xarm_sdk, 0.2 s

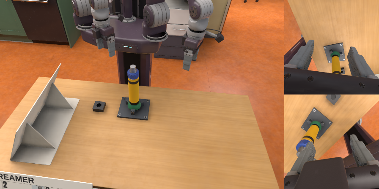R 254 5 368, 0 1 -100, -50 -87 -1, 79. L 246 389 377, 0 0 -100, 97 -23 0, 74. Base. Camera 978 395 893, -67 -20 -71, -29 96 1
right.set_servo_cartesian([253.9, 5.3, 367.5, -179.3, 0.2, -29.9])
right.set_gripper_position(710)
left.set_servo_cartesian([245.9, 388.7, 376.8, -180.0, -0.2, 76.7])
left.set_gripper_position(667)
base.move(0.0, 0.0, 0.0)

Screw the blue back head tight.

right.set_servo_cartesian([251.5, -31.9, 370.6, -179.8, -0.1, -29.9])
left.set_servo_cartesian([246.1, 388.7, 376.5, -180.0, -0.3, 76.6])
